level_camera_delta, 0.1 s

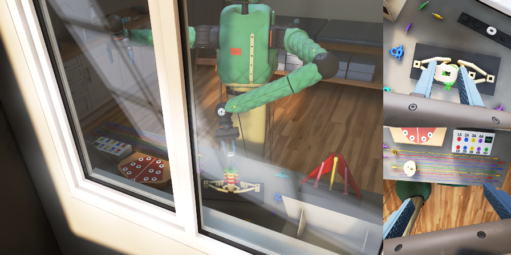R -434 707 1863, 0 100 0, -98 0 22, 110. L 115 1055 1433, 10 89 -44, -96 20 20, 34. Base. Camera 2097, -4 53 85, 100 7 0

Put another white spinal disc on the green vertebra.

R500500500500500500500 L500508500500500500490 B500500500
